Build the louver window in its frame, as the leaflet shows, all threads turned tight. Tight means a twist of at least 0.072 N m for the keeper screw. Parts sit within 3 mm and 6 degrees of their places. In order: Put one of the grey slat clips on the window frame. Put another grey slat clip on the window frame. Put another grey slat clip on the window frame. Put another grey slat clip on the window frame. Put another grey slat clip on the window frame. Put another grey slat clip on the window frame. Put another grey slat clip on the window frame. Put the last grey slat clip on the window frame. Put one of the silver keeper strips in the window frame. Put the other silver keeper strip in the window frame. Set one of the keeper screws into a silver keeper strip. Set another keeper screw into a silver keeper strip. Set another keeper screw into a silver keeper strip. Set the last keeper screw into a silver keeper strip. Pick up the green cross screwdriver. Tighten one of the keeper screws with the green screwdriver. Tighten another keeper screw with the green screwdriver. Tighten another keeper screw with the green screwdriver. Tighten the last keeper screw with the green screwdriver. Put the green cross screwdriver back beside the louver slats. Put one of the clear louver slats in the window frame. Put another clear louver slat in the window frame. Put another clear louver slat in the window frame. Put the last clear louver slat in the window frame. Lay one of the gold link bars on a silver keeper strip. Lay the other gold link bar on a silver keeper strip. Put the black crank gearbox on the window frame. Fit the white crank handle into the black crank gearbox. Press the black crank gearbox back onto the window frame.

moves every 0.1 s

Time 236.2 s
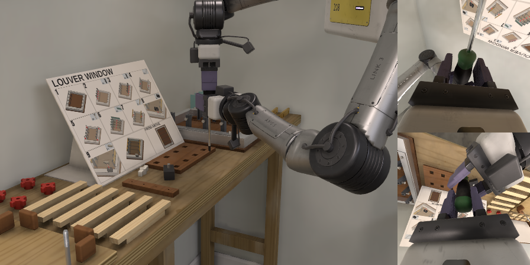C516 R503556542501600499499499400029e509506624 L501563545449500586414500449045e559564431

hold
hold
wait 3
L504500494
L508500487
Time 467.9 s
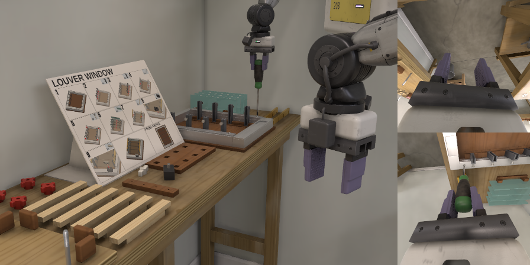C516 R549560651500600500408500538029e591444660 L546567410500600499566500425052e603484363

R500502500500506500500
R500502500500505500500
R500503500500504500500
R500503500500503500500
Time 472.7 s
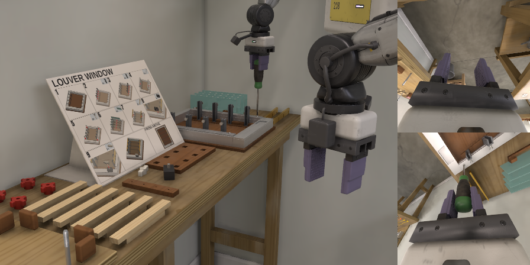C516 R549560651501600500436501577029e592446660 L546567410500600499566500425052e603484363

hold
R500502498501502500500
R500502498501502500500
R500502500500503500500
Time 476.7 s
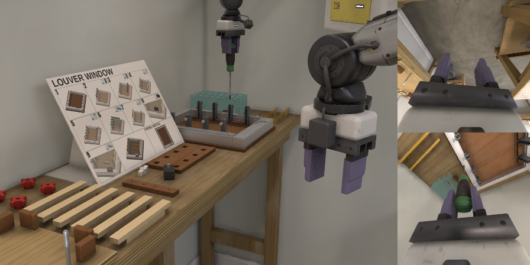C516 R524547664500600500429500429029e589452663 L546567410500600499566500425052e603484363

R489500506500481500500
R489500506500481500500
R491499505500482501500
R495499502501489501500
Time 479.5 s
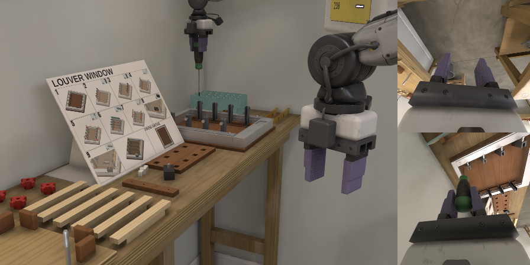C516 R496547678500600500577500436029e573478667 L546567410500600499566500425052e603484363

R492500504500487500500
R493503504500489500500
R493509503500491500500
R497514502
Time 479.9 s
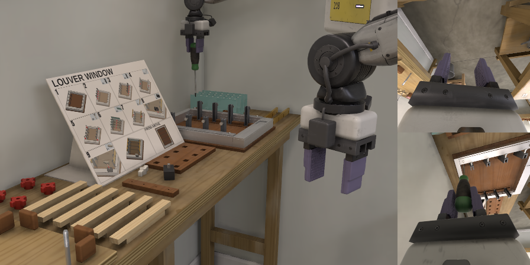C516 R492549680500600499588500452029e570482666 L546567410500600499566500425052e603484363

R499517501
R500516501
R500514500
R500511499
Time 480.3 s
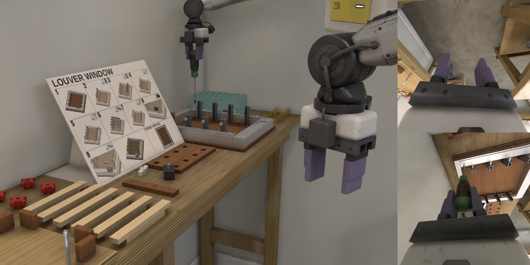C516 R492555681500600500588500453029e568484666 L546567410500600499566500425052e603484363

R500507499500499500500
R500503500
hold
hold
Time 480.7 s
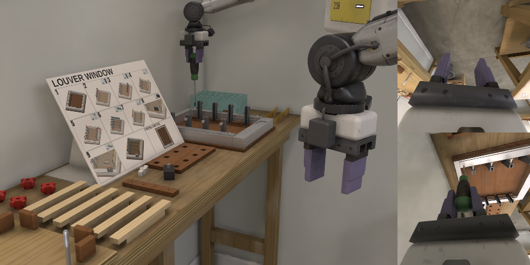C516 R492557680500600500588500453029e568485666 L546567410500600499566500425052e603484363

hold
R500500500
R500502500
R500503500
R500504500
R500503500
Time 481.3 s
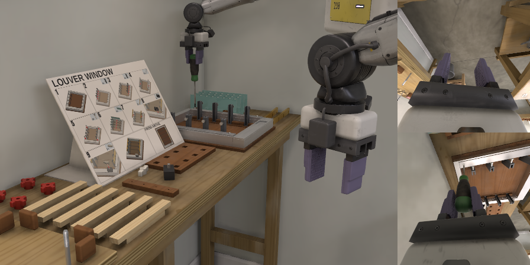C516 R492559680500600500588500453029e568486666 L546567410500600499566500425052e603484363

R500503500
R501504500
hold
R501504499501503500500
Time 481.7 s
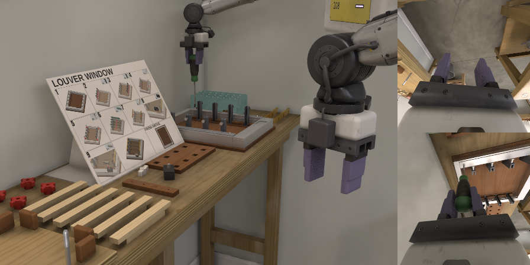C516 R492559680500600499588500453029e568486666 L546567410500600499566500425052e603484363

R501504499501508500500
R501503500500515500500
R501503500500522500500
R501503500500526500500
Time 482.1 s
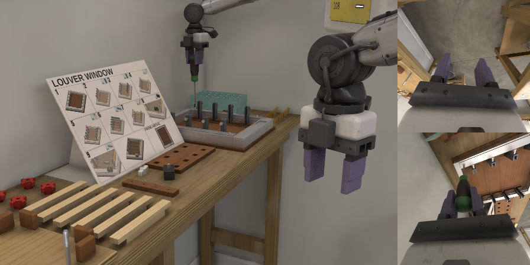C516 R492559680499600499577500436029e568486666 L546567410500600499566500425052e603484363

R501504500500527500500
R501504500500527500500
R502503500500527500500
R502503500500527500500
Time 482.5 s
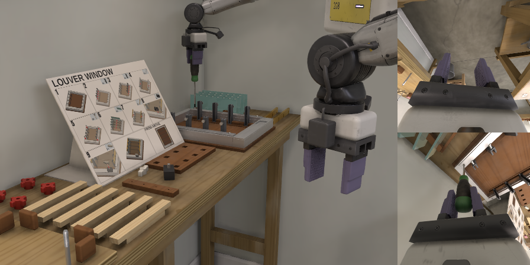C516 R492559681499600499546500411029e568485666 L546567410500600499566500425052e603484363

R500503499500527499500
R500503499500527499500
R502503499500527500500
R501504499500527500500
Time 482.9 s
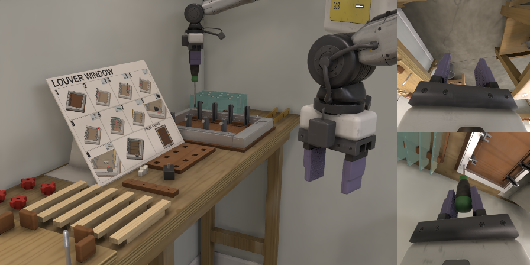C516 R492559681499600500509500400029e568485666 L546567410500600499566500425052e603484363

R500504499500528499500
R500504499500527499500
R501503499500527500500
R503504498500527501500
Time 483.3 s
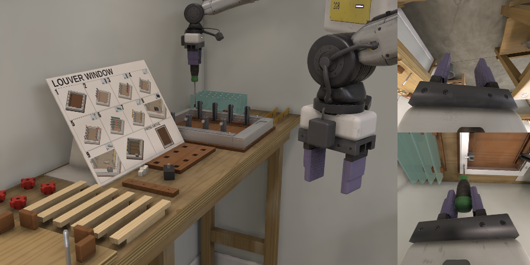C516 R492559681499600500469500405029e568486666 L546567410500600499566500425052e603484363

R501504498500527500500
R501504500499527500500
R501504500499527500500
R501503498500527500500
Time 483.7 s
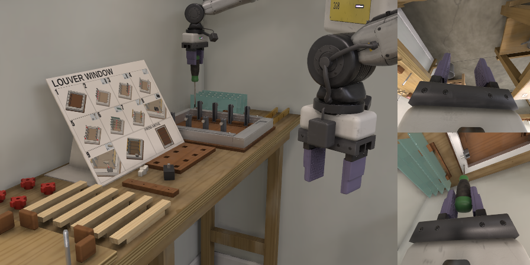C516 R492559681499600500435499424029e568485666 L546567410500600499566500425052e603484363

R501504498500527500500
R500504498500527500500
R500504499499527500500
R500504498500527500500
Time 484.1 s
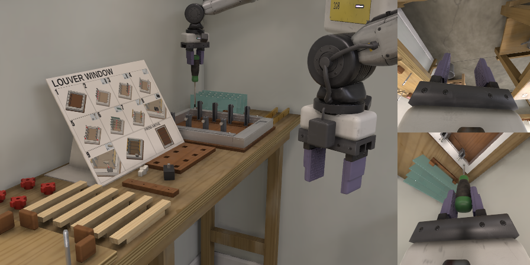C516 R492559681499600500410499455029e568485666 L546567410500600499566500425052e603484363

R502504497500527501500
R501503498500527501500
R500504499499527500500
R500504499499527500500
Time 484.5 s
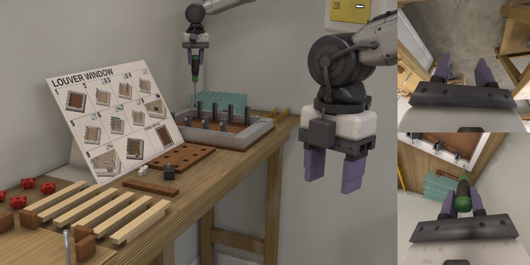C516 R493559680499600501401499489029e568485666 L546567410500600499566500425052e603484363

R499504498500527500500
R501504497500527501500
R501504498500527501500
R500503499499524501500
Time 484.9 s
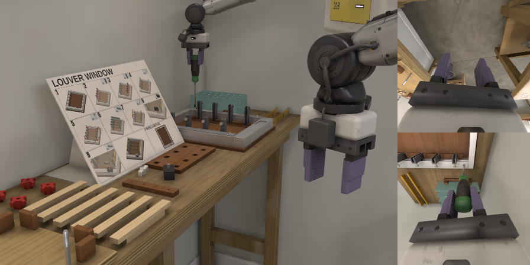C516 R493559680499600501405499533029e569485666 L546567410500600499566500425052e603484363

R499504499499519500500
R499504498500512500500
R500504498500506501500
hold
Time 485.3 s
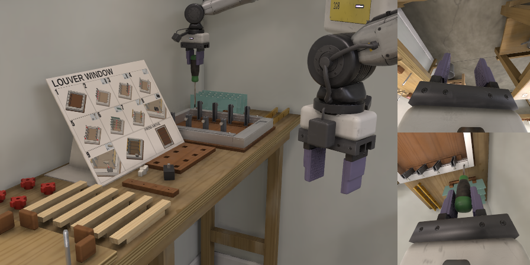C516 R493559680500600501414499550029e568485666 L546567410500600499566500425052e603484363

hold
R500504499
hold
R500502499
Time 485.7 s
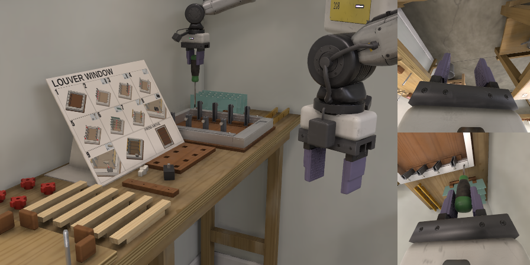C516 R493559680499600501414499551029e568485666 L546567410500600499566500425052e603484363

R500500499
R499498499500499500500
R500496500499497500500
R500497500499490500500
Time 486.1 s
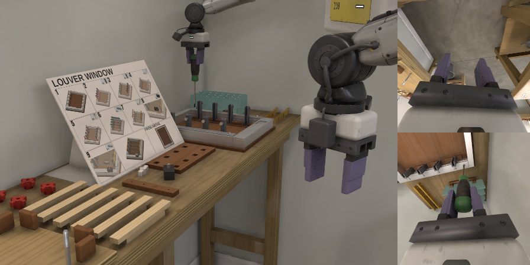C516 R493558680499600501412499547029e569485666 L546567410500600499566500425052e603484363

R500499500500481500500
R500500500500467500500
R500500501500455500500
R501499502500449500500
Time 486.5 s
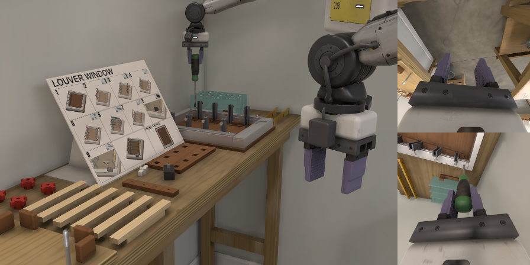C516 R493558680499600500400499496029e569484666 L546567410500600499566500425052e603484363

R501499501500447500500
R500499500501447500500
R499500500501447500500
R499500502500446500500
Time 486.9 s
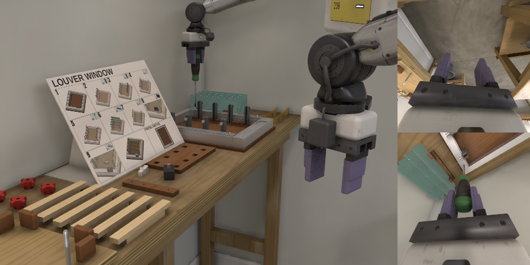C516 R493558680499600500432499426029e569484666 L546567410500600499566500425052e603484363

R500500501500446500500
R500500499501447500500
R500500499501447500500
R497500501500446499500
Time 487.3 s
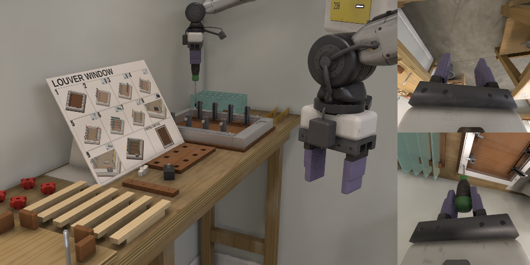C516 R493558680499600500495500400029e569484666 L546567410500600499566500425052e603484363

R497500501500447499500
R499500500500447500500
R500499499501447500500
R500499499501454500500
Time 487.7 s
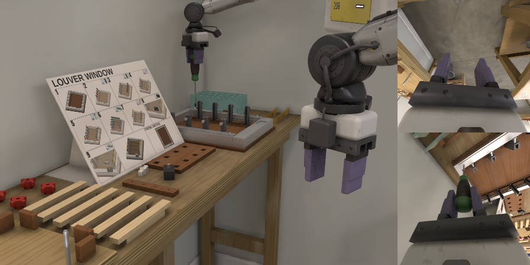C516 R492558680500600500573500432029e568485666 L546567410500600499566500425052e603484363

R499500499500465500500
R500501499500479500500
R500502499
R500503499
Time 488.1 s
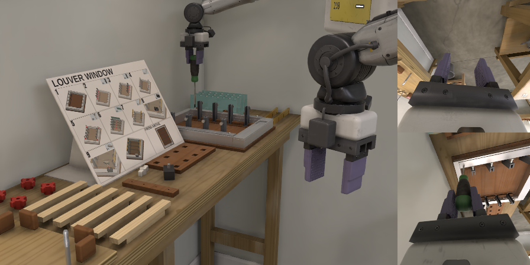C516 R492559680500600500588500453029e568486666 L546567410500600499566500425052e603484363

R500504499
R500504499
hold
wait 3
R500504499500503500500
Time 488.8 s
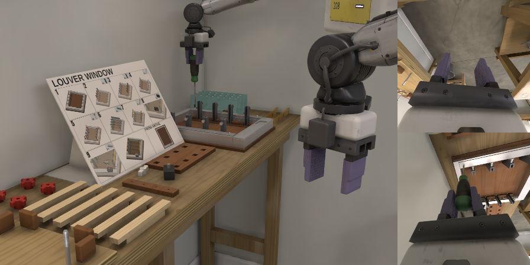C516 R492559680500600500588500453029e568486666 L546567410500600499566500425052e603484363

R500504499500513500500
R502503501499524501500
R502503501499535501500
R500504500500543500500
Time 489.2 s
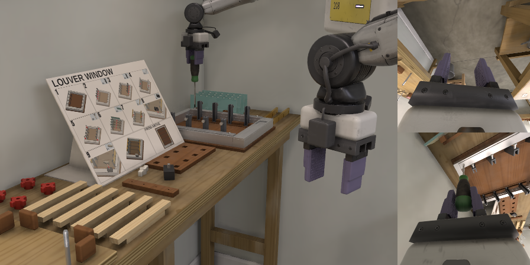C516 R492559680499600499574500433029e568485666 L546567410500600499566500425052e603484363

R500504499500545499500
R501504499500545500500
R503503499500546501500
R501504499500546500500
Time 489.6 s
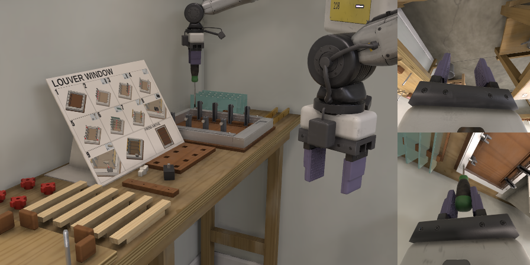C516 R492559680499600500510500400029e568485666 L546567410500600499566500425052e603484363

R502504500499546500500
R502504500499546500500
R502504498500546500500
R500504498500545499500
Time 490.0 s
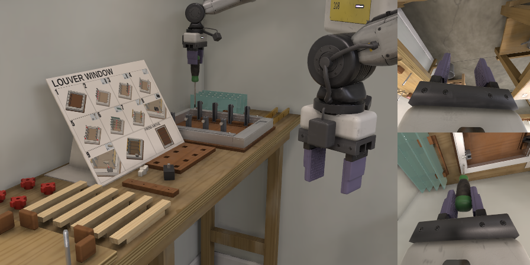C516 R492559681498600500453499412029e569484666 L546567410500600500566500425052e603484363

R500504499499545499500
R502504499499546500500
R501504497500546500500
R501504497500546500500
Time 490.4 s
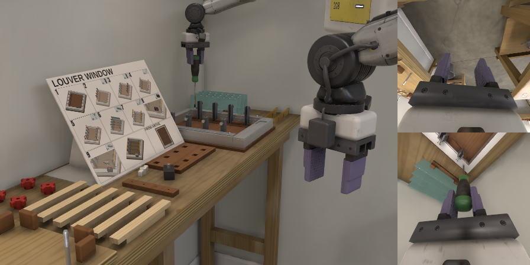C516 R492559680498600501409499459029e569485666 L546567410500600499566500425052e603484363

R501504498499545500500
R502504498499545501500
R501504498499542500500
R500504498499536500500
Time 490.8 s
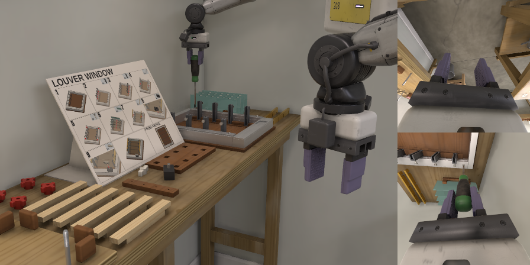C516 R492559680499600502404498529029e569484666 L546567410500600499566500425052e603484363

R500504498499525500500
R500504498499512500500
R500504498499504500500
hold
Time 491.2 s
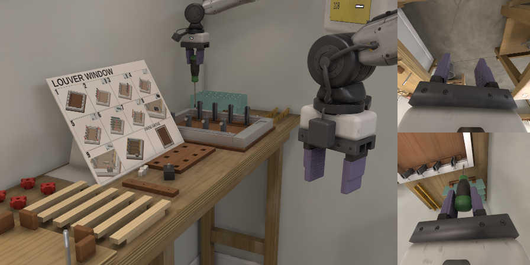C516 R492559680499600502413499550029e568485666 L546567410500600499566500425052e603484363

hold
R501502499
R501500499
R501498499499499500500
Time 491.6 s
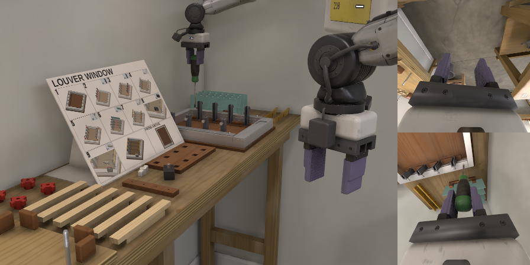C516 R493559680499600502414498550029e569485666 L546567410500600499566500425052e603484363

R501497499499496500500
R501498499499488500500
R500499500499477499500
R499500500500463499500
